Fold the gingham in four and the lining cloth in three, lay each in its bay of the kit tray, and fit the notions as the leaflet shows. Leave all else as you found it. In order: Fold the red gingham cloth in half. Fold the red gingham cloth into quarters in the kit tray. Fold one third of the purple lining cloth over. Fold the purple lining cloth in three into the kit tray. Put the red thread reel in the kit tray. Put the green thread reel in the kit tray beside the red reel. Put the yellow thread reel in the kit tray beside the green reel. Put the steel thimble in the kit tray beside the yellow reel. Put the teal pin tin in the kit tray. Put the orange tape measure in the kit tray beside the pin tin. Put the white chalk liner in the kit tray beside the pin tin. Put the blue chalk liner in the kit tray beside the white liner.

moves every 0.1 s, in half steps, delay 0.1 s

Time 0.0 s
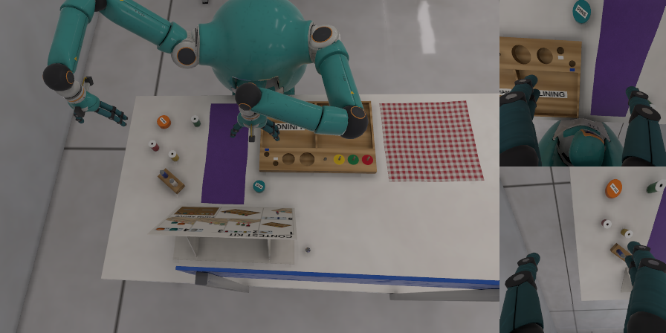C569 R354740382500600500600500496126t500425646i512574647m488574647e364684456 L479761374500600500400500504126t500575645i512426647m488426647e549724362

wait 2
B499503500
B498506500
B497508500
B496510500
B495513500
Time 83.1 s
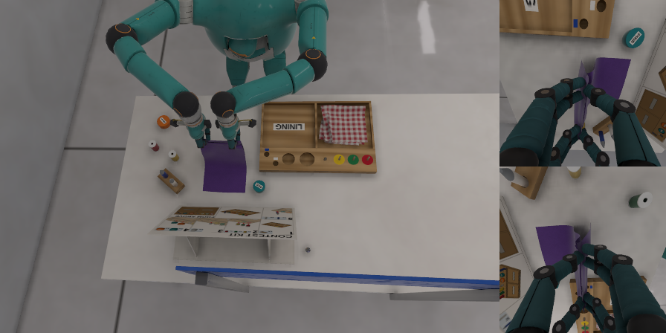C569 R434767373500600500505500600000t500494647i512507647m488507647e383702427 L461767372500600501496501400000t500509646i512495647m488495647e524720409

R498502500 L502502498
hold
hold
hold
hold
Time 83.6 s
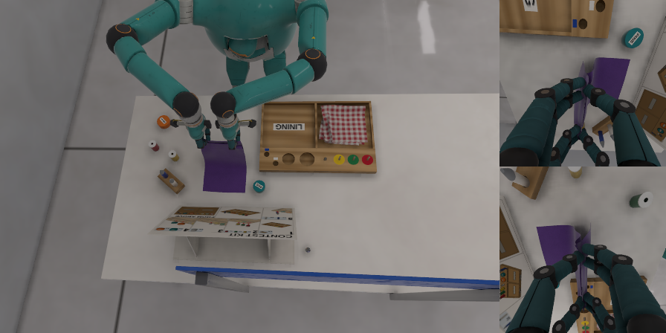C569 R435767373500600500505500600000t500494647i512507647m488507647e383702427 L461767372500600500496500400000t500509646i512495647m488495647e524720409

hold
hold
hold
hold
hold
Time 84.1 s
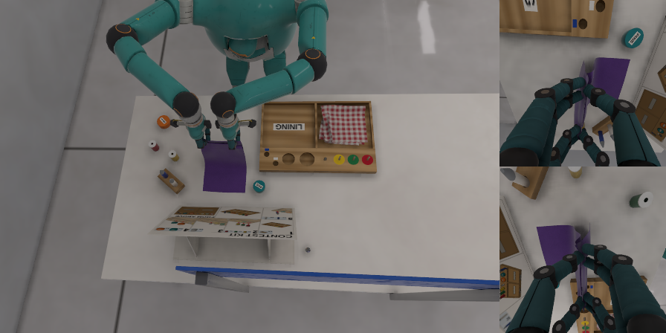C569 R435767373500600500505500600000t500494647i512507647m488507647e383702427 L461767372500600500496500400000t500509646i512495647m488495647e524720409

hold
hold
hold
hold
hold
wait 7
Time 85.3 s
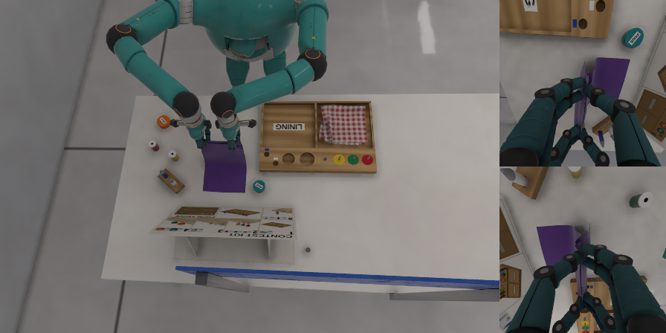C569 R435767373500600500505500600000t500494647i512507647m488507647e383702427 L461767372500600500496500400000t500509646i512495647m488495647e524720409

hold
hold
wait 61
R498506504 L502506504
R499512508 L503512508
R499516512 L503516512
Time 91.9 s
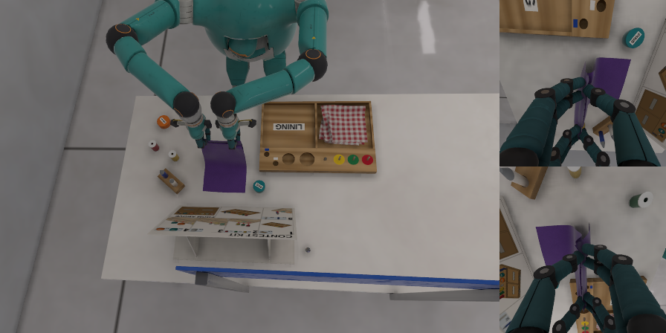C569 R435768374500600500505500600000t500494647i512507647m488507647e383702427 L461767372500600500496500400000t500509646i512495647m488495647e525720409

R499518516 L503520516
R500518520 L506520518
R500516522498500500500 L504518520498500500500
R500514522496500500500 L502514522496500500500
R500514524496500500500 L502512524496500500500
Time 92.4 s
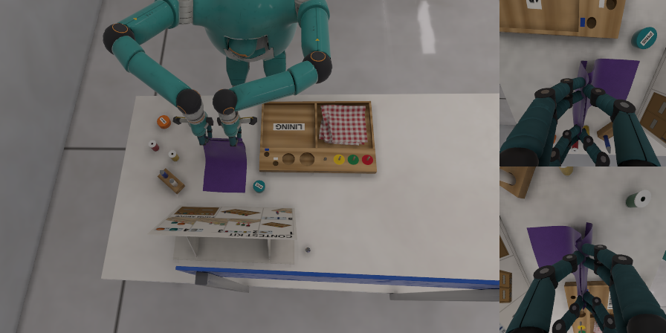C569 R435772379500600499505501600000t500494647i512507647m488507647e380702428 L461772377500600499495499400000t500509646i512495647m488495647e528722409

R500512526494500501500 L504512524494500501500
R500512526494500501500 L502512524494500501500
R500512526494500501500 L504512526494500499500
R500512526494500501500 L504512526494500499500
R500512524494500501500e491488511 L502512524494500501500
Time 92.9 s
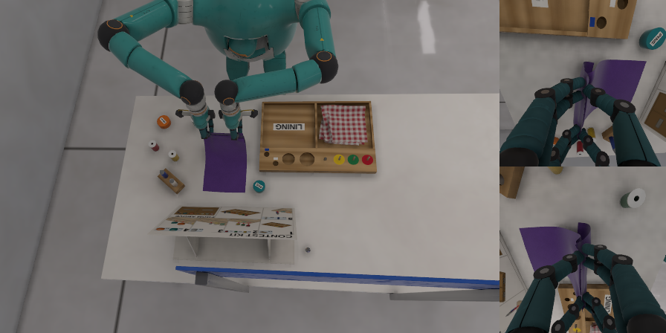C569 R435775385500600493504507600000t500494647i512507647m488507647e376701431 L461774384500600493495493400000t500509646i512495647m488495647e533722409

R500512524494500501500 L502512522494498501500
R500514524494500501500 L504514522494498501500
R500518524494500501500 L502518524496500500500
R500516522494500501500 L502516524494500501500
R500516524494500501500 L502516522494500501500
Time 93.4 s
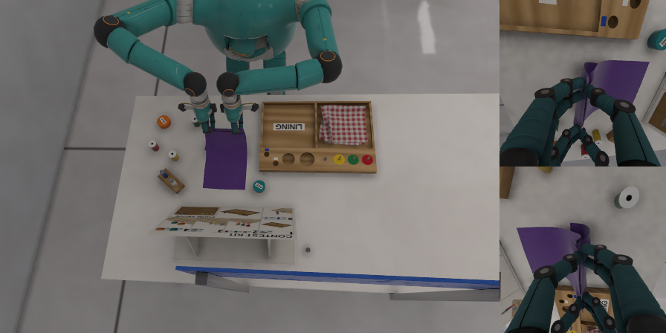C569 R436778391499599487504513599000t500494646i512507647m488507647e374699434 L462778390499599488496488401000t500509646i512495647m488495647e536723409

R500516524494502501500 L502518522494500501500
R500518522494502501500 L502518522494500501500
R500518522494500501500 L502518524494500501500
R500518522496500500500 L504516524494500501500
R500518520496500500500 L504516522496500500500
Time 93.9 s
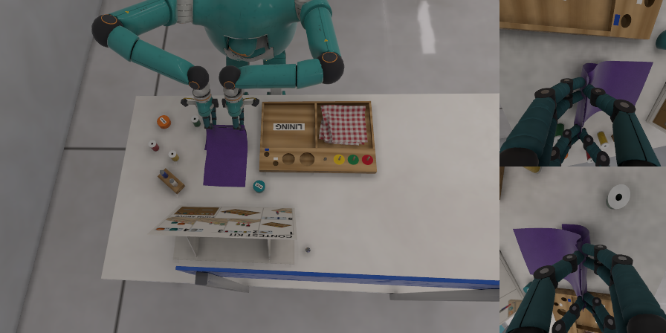C569 R436782397499598482505518598000t500494646i512507647m488507647e372699435 L462782396499598482495482402000t500509646i512495647m488495647e537724409

R500520522494500501500 L504518518494500499500
R500520522494500501500 L502518518494500499500
R500520520494500501500 L502518518494500501500
R498522518494500501500 L504522518494500501500
R498522520494500501500e500500500 L504522518494500501500
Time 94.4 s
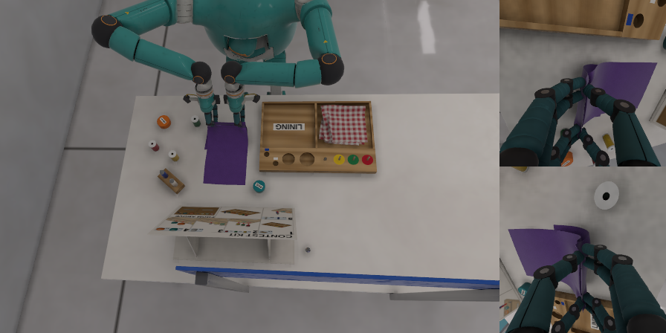C569 R436787402498597476504524597000t500494647i512507647m488507647e372700435 L462787400499597476495476403000t500509646i512495647m488495647e537725409

R498522518494500501500 L502522518494500501500
R499522516494500501500 L502522518494498501500
R500522518494500501500 L502522518494498501500
R500520520494500501500 L502520518494500499500
R500518520494500501500 L502518520494500499500e492500499
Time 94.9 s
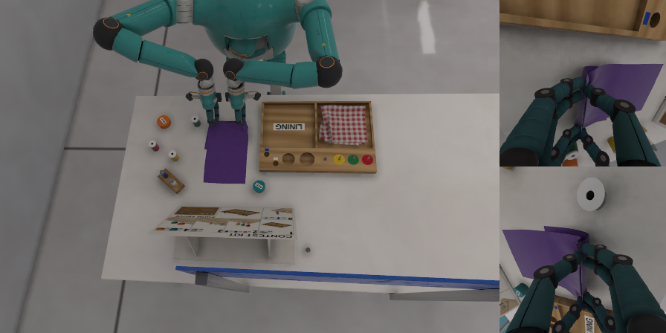C569 R436793406498595470504530595000t500494646i512507647m488507647e372701434 L462792405498595470496470405000t500509646i512495647m488495647e536728408

R500518522496500498500 L502518520494500501500
R500516522496500498500 L502514520
R500512520 L504512520498500500500
R499508516498500500500 L503508516
R499506512 L501506510
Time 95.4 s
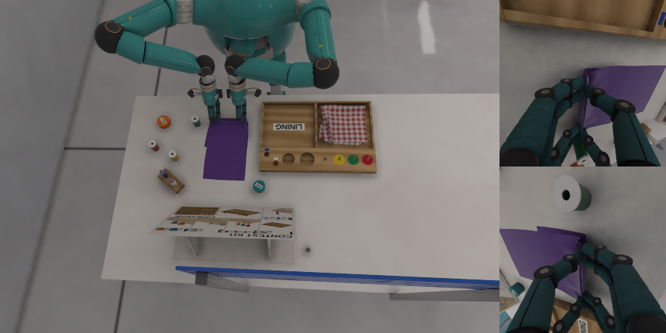C569 R437796411499594466504534594000t500494646i512507647m488507647e373703432 L463796410498594466496466406000t500509646i512495647m488495647e534729408

L501504506
hold
hold
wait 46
R501502508e508492499 L501500506
R499502514 L501500512
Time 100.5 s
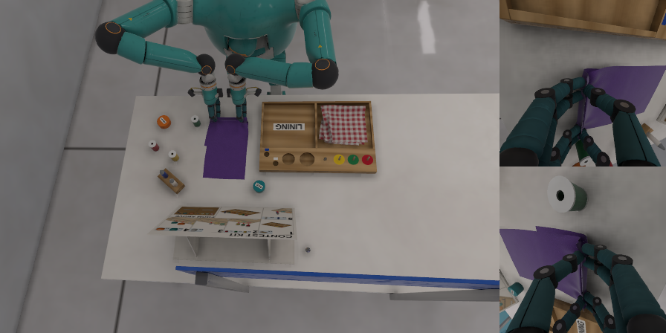C569 R437797412499594466504534594000t500494646i512507647m488507647e373703432 L463797411498594466496466406000t500509646i512495647m488495647e534729408

R499500516 L501500514
R499498514 L501500512
L503500506
hold
L502500502
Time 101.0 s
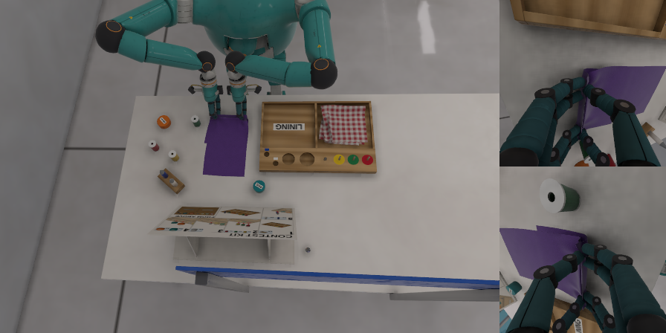C569 R437797415499594466504534594000t500494646i512507647m488507647e374702432 L463797413498594466496466406000t500509646i512495647m488495647e533729408

hold
L502500500498500498500
hold
L500500500500500500500
hold
Ri500492497m500492497 Lm500506497
R500500504t500504497i500498498m500498498 L502500502t500497498i500501498m500500498
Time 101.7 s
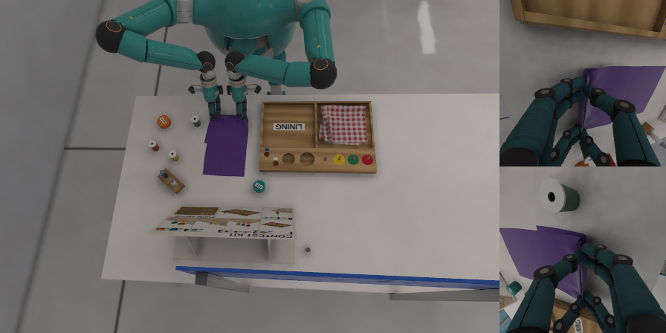C569 R437797415499594466504534594000t500494646i512507647m488507647e374702432 L463796414498594466496466406000t500509646i512495647m488495647e533729408

R501500506t500488499i500512499m500512500 L502498504t500511500i500486500m500486500
R501498506504500500500t500475500i500524500m500524500 L503498506504500500500t500523500i500476500m500475500
R501496506506500499500t500473500i500525500m500525500 L501496506508500499500t500524500i500475500m500475500
R501496506508500499500 L499496506508500499500i500482500
R501496508510500499500 L499496506508500499500
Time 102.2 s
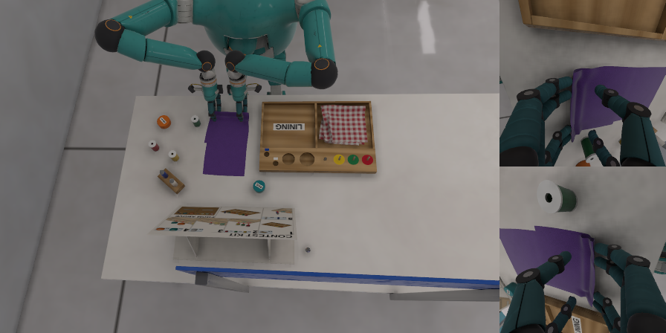C569 R437796416499595469504531595040t500471646i512528647m488528647e374702432 L463796415499595469496469405040t500530646i512473647m488473647e533729408

R501492506512500501500m500503500 L501492508510500499500
R500486504512500501500 L501484506514500501500
R500478502514500499500 L500476504516500501500
R500472498518500498500 L500468500518500498500
R499464488518500498500 L501462488518500498500
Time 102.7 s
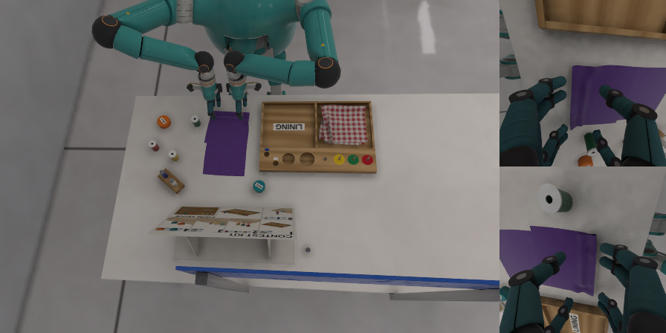C569 R437792418499598480505520598050t500466646i512533647m488533647e372700434 L463792417499598481496481402049t500534645i512467647m488468646e535728408

R500458476518500500500 L500458476518500500500
R500460460518500500500e502492504 L496460458518500500500
R497466444518500498500 L495466440518500498500
R494480430514500499500 L495480428514500499500
R493498422508500499500 L497498422e490500499
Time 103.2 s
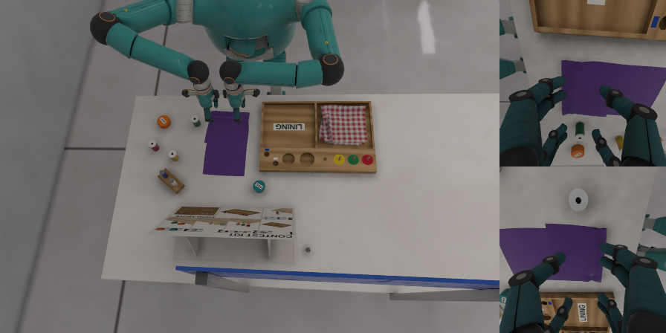C569 R436782408500600497505503600050t500466646i512533647m488533647e371698436 L462781406500600498496498400049t500534645i512467647m488468646e537726409

R495512426 L497512426502500500500
R496518434 L496516436
R495518450e518512482 L496520454
R497516468 L499518468
R501510484 L501512484
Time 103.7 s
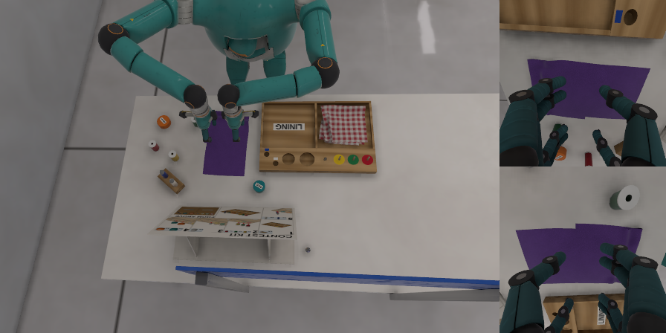C569 R435785391500600500505500600050t500466646i512533647m488533647e375704430 L462785389500600501496501400049t500534645i512467647m488468646e534728408

R501504494500500500500
R500500500
hold
R500502500 L500502500
R498520504500504500500 L498522500500506500500
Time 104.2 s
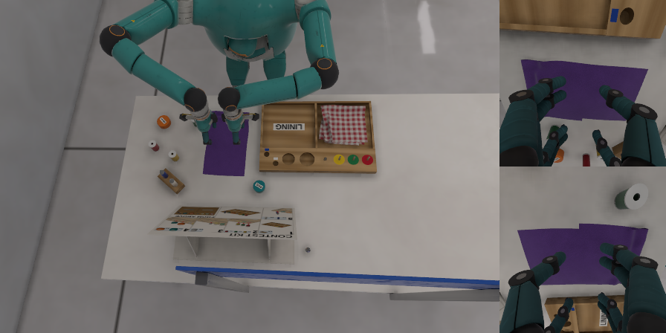C569 R435786389500600500505500600050t500466646i512533647m488533647e376704429 L462786388500600500496500400049t500534645i512467647m488468646e534729408

R497546508500510500500 L494548503500510500500
R499554508500510500500 L494556503500508500500
R501546506 L496546500
R500532504 L500534498
R500522502 L500522498
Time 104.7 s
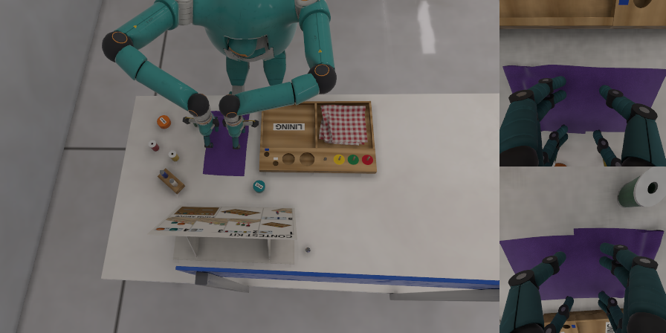C569 R435797391500600500510500599050t500466646i512533647m488533647e377708427 L461797388500600500490500400049t500534645i512467647m488468646e533735407

R500512500 L500512500
R500506500
hold
hold
R500504500 L500502500
R500506500502500500500 L500506500502500500500
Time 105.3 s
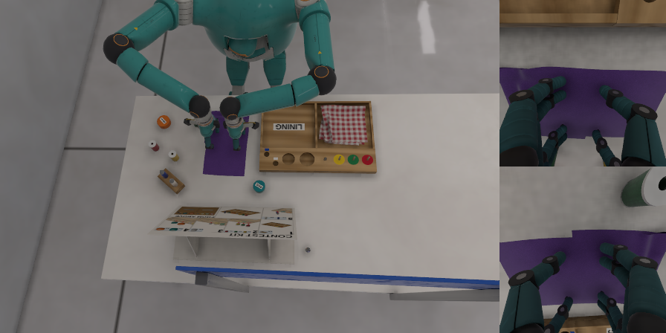C569 R435800391500600500510500599050t500466646i512533647m488533647e377710426 L461800388500600500490500400049t500534645i512467647m488468646e533736407

R500506500 L500508500
R500506500
L500504500
Li500499500
L500504500
hold
Rt500504500i500496500m500496500 Lt500496500i500504500m500504500
Rt500505500i500495500m500495500
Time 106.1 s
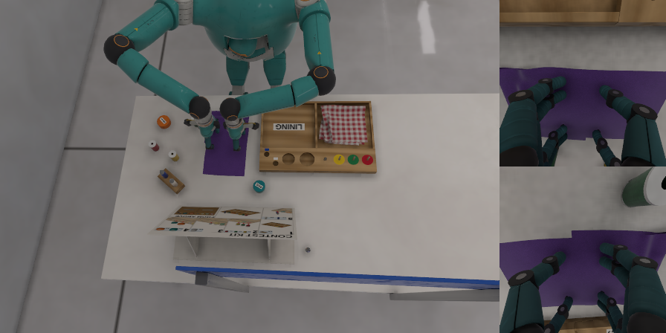C569 R435801391500600501510499599050t500466645i512533646m488533646e377711426 L461801388500600501490501400049t500534645i512468646m488468646e533737407

Lt500496500i500505500m500504500
Rt500505500i500495500m500495500 Lt500496500i500505500m500504500
Rt500505500i500495500m500495500 Lt500496500m500504500
Rt500505500 Lt500496500i500504500m500504500
Rt500505500i500496500m500496500 Lt500496500i500504500m500504500
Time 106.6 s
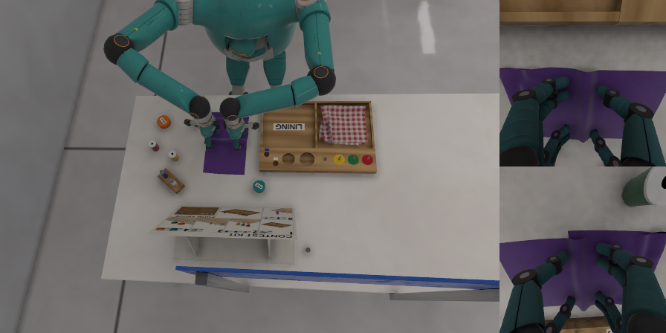C569 R435801391500600501510499599038t500472645i512527646m488527646e377711426 L461801389500600501490501400038t500528645i512473646m488473646e533737407

Rt500505500i500496500m500496500 Lt500496500i500504500m500504500
Rt500505500i500496500m500496500 Lt500496500i500504500m500504500
Rt500504500i500496500m500496500 Lt500496500i500504500m500504500
Rt500504500i500496500m500496500 Lt500496501i500504501m500504501
Rt500504500i500496500m500496500 Lt500496501i500504501m500504501
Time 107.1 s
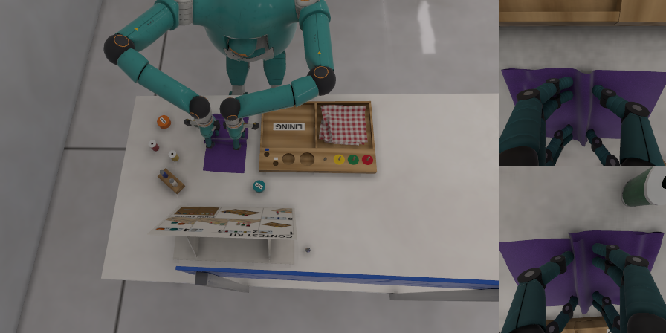C569 R435801391500600501510499599026t500479645i512521646m488521646e377711426 L461801388500600501490501400027t500523645i512478646m488479646e533737407

Rt500504500i500496500m500496500 Lt500496500i500504500m500504500
Rt500504501i500496501m500496501 Lt500495500i500505500m500505500
Rt500504501i500496501m500496501 Lt500495500i500505500m500505500
Rt500504500i500496500m500496500 Lt500495500i500505500m500505500
Rt500505500i500495500m500495500 Lt500495500i500505500m500505500
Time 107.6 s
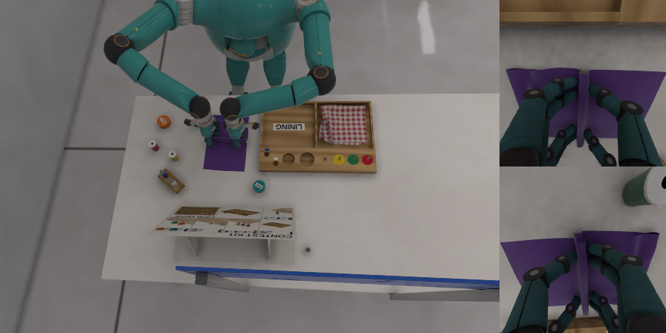C569 R435800391500600501510499599014t500485646i512516647m488516647e377711426 L461800388500600501490501400014t500516645i512485646m488485647e533737407

Rt500505500i500495500m500495500 Lt500495500i500505500m500505500
Rt500505500i500496500m500495500 Lt500495500i500505500m500505500
Rt500505500i500495500m500495500 Lt500495500i500505500m500505500
Rt500505500i500495500m500495500 Lt500495500i500505500m500505500
Rt500505500i500495500m500495500 Lt500495500i500505500m500505500
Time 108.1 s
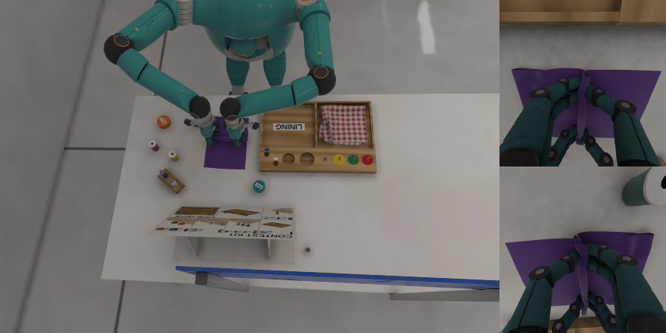C569 R435800391500600501510499599001t500491645i512510647m488509647e377711426 L461800389500600501490501400000t500509645i512492646m488492647e533737407

Rt500505500i500495500m500495500 Lt500499500i500505500m500506500
Rt500500499i500494499m500494499 Li500506499m500507499
Rt500500499i500493499m500498499 Lt500496498i500503498m500503498
Ri500492499 Lt500491497i500505498m500505498
R498508498t500506498i500497498m500496498 Lt500488495i500507496m500507496
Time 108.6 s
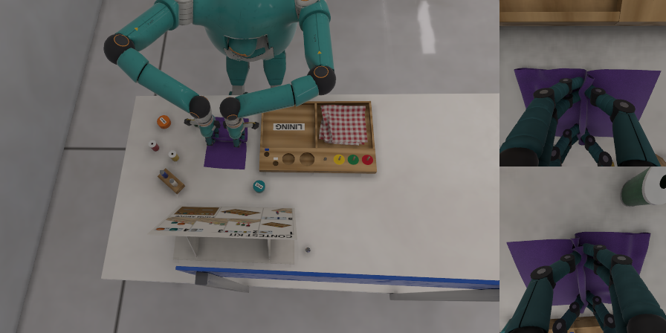C569 R435800391500600501510499599000t500491646i512506647m488507647e377711426 L461800389500600501490501400000t500509646i512494647m488494647e533737407

Rt500510496i500495497m500493497 Li500508497
Rt500511496i500494497m500492497
Ri500493497
Rt500510496
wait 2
R498506500500500500500
R498506500498500500500 L502504498498500500500
R498504500 L502502498
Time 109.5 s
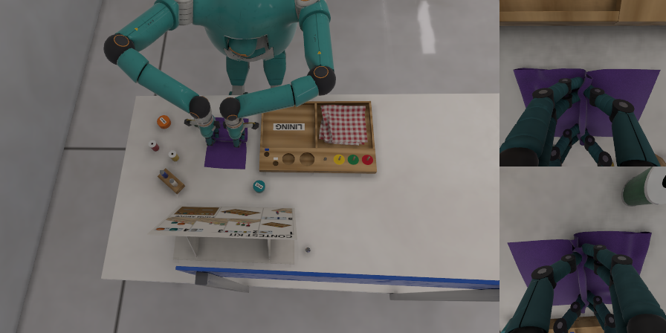C569 R435800391501600500510500600000t500493646i512506647m488507647e377711426 L460800388500600501490501400000t500508646i512493647m488494647e533737407

R498498500 L504496500
R498488500 L504486500
R498478500 L502476500
R498468502e501480508 L500468500
R498464500 L502464500
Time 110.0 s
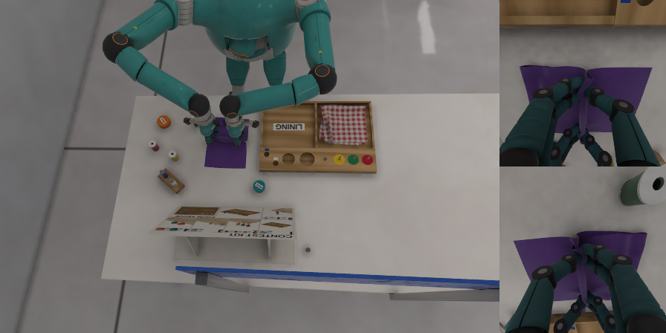C569 R435797391501600500510500600000t500493646i512506647m488507647e377709427 L461797389499600500490500400000t500508646i512493647m488494647e533735407

R498464500 L502464500
R498466500 L502466500
R498470500 L502468498
R500478500 L502478498
L502490498
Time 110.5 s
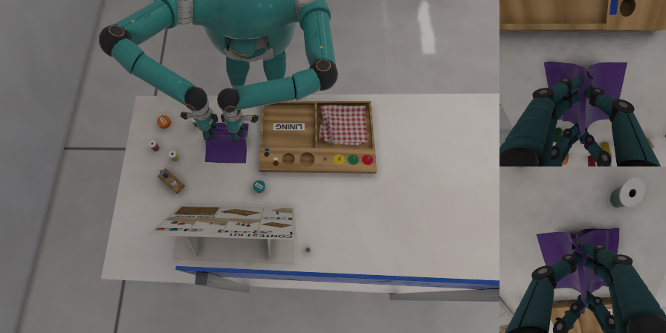C569 R435788391500600500510500600000t500493646i512506647m488507647e376705429 L461787388499600500490500400000t500508646i512493647m488494647e533730408

R498498500 L502498500
hold
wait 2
R498490500 L502490498
R498478500 L502476498
R500466500 L504466500
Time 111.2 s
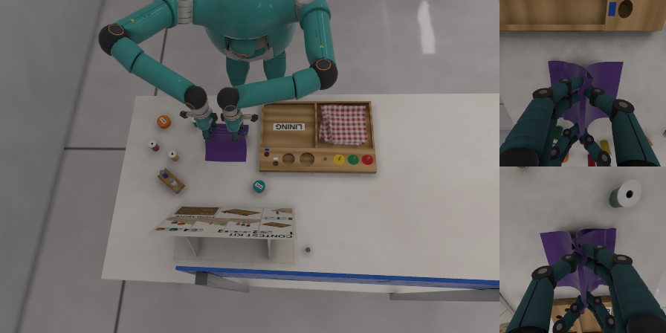C569 R435786391500600500510500600000t500493646i512506647m488507647e375704430 L461786388499600500490500400000t500508646i512493647m488494647e533729408

R500460500 L504460502
R500456500 L504456502
R500456502 L504456504
R502456504 L506456503
R507458505e507478509 L510458503
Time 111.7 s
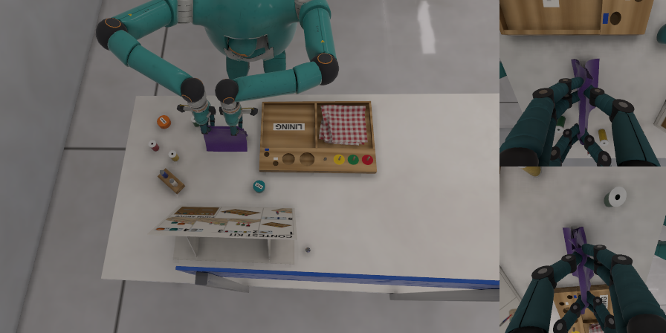C569 R436775391501600500510500600000t500493646i512506647m488507647e375700432 L461775389499600500490500400000t500508646i512493647m488494647e533724409

R515464509 L521464506
R523470512 L529470511
R529476513500498502500 L533476515500498498500
R534480517 L538480517
R536486519 L540486518
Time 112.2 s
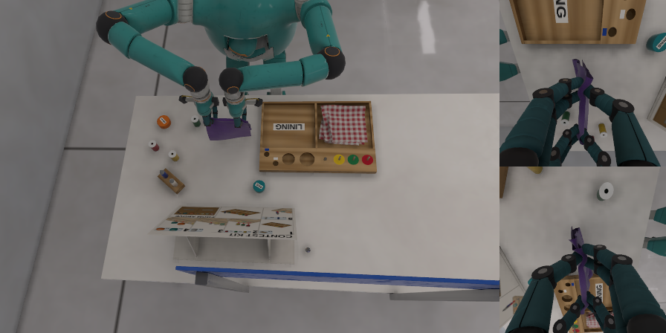C569 R441766394500600499509500600000t500493646i512506647m488507647e378695434 L467766391500600500491499400000t500508646i512493647m488494647e538719410

R538488519 L542488518
R538490519 L544490516
R538492517 L542492516502498500500
R538494517502498500500 L542494518
R540496516 L544496518
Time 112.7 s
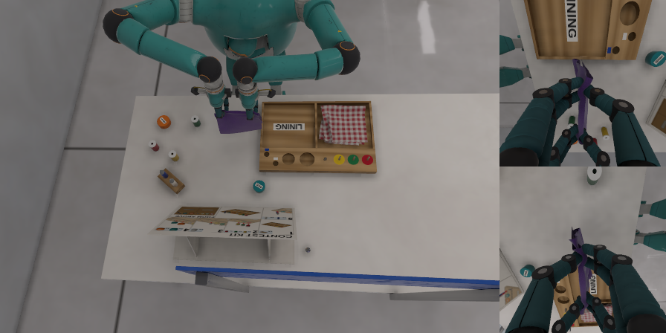C569 R451763399500600500509500600000t500493646i512506647m488507647e385692432 L477762396500600500491500400000t500508646i512493647m488494647e549717412

R540498518e532486497 L544498518
R538500519 L542500520
R538502521 L542502520500498500500
R538502521500498500500 L542502520e542494520
R538502521 L540500522
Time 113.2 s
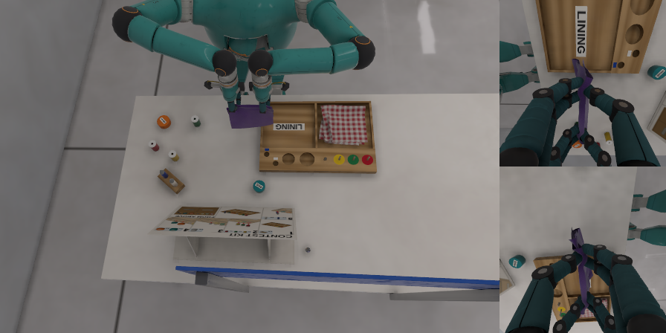C569 R462762404500600500508500600000t500493646i512506647m488507647e394690431 L488762402499600500492500400000t500508646i512493647m488494647e560717416

R538502521 L540500524502498498500
R538502521 L540500522
R538502521500498500500 L540500522
R538502523 L540502524500498500500
R538502523 L540502524
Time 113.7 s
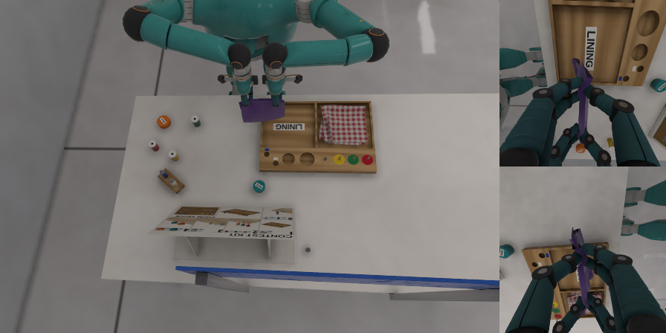C569 R473762409500600500506500600000t500493646i512506647m488507647e402688429 L498762408500600500493500400000t500508646i512493647m488494647e571716422

R536500523 L538502525
R536498525500498500500 L538502525
R536500525 L538502525
R536500525 L540502524500498500500
R536502525e527512491 L541502526
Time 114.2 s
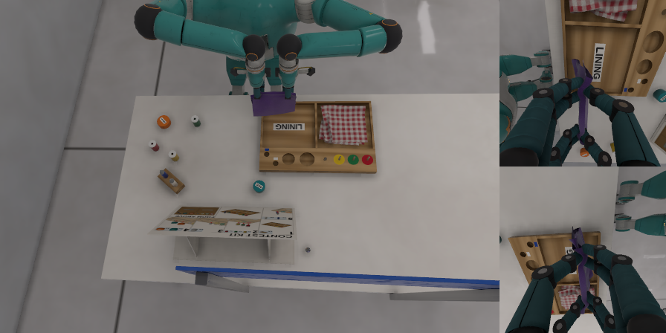C569 R483762416500600500505500600000t500493646i512506647m488507647e411687429 L508762414500600500494500400000t500508646i512493647m488494647e581716430

R534504525 L539502527
R530508523 L536506525
R530510523 L534510523
R526514522 L532512523
R522516518 L528514520
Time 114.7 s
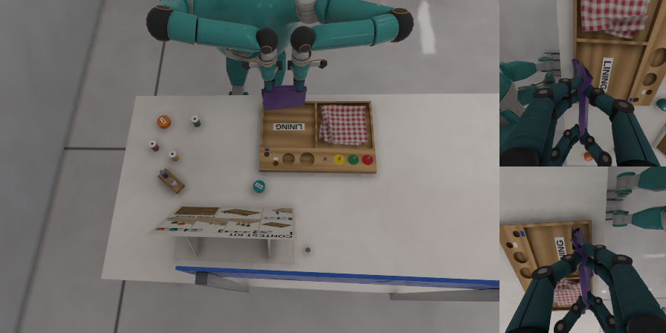C569 R492764422500600500505500600000t500493646i512506647m488507647e420689429 L518763421499600499495499400000t500508646i512493647m488494647e590716440

R515514515 L519512514
R511510511 L515508511
L509504505
R500502502 L504502502
hold
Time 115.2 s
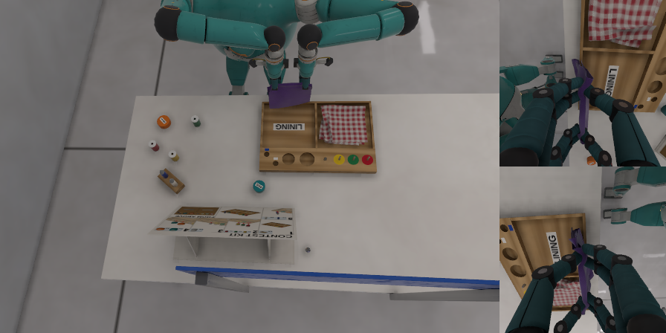C569 R497766426500600500505500600000t500493646i512506647m488507647e424690429 L523766425499600500495500400000t500508646i512493647m488494647e594717445

hold
hold
hold
R498508498 L502506498
R498514496 L502514496
R497520492 L501520494
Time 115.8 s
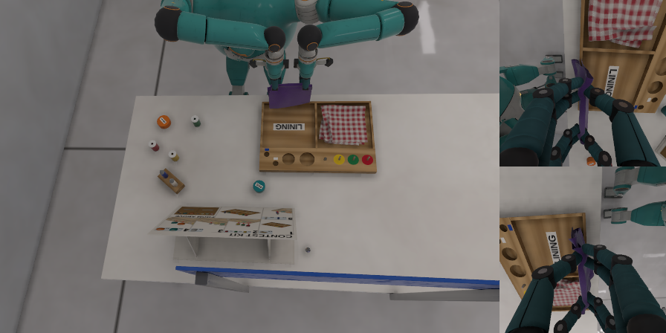C569 R497767426500600500505500600000t500493646i512506647m488507647e424690429 L523767424499600500495500400000t500508646i512493647m488494647e594717445

R497524490 L501524492
R497524486502498500500 L499524486502500500500
R496520482 L498520482504500500500e493504489
R496514478504500500500 L500514478504500500500
R498508476506500499500 L502508476506500499500
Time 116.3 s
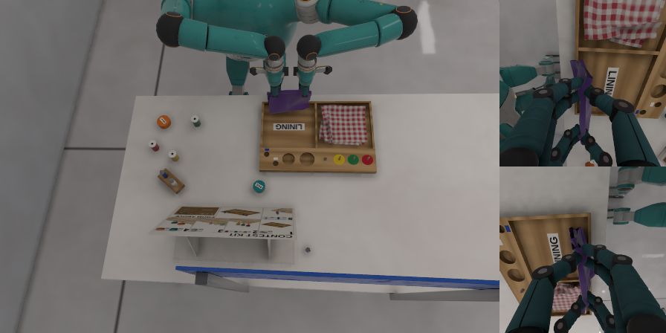C569 R497772422500600501504499600000t500493646i512506647m488507647e425693426 L522772421500600502495502400000t500508646i512493647m488494647e594719443

R498508476508500501500 L502506474506500499500
R496508474506500501500 L500506474506500499500
R496508474506500499500 L500506474506500499500
R496508474506500499500 L502508474506500497500
R498510474506500501500 L502510474506500497500
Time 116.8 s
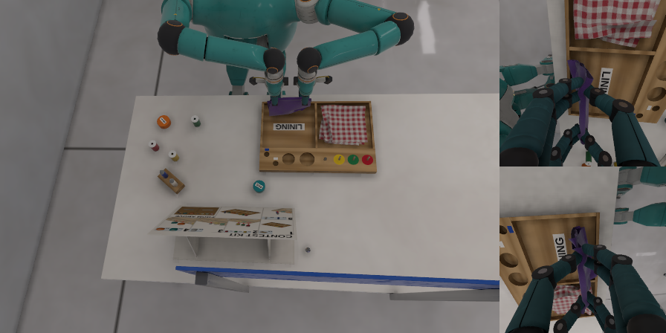C569 R496774415501600508504492600000t500493646i512506647m488507647e424698423 L522774414500600508495508400000t500508646i512493647m488494647e591721439

R498512474508500501500 L502512476506500499500
R496514476508500499500 L502512476508500499500
R496514478506500499500 L500514476508500499500
R496516478508502501500 L500516478508500499500
R498518478508500501500 L502518478506500499500
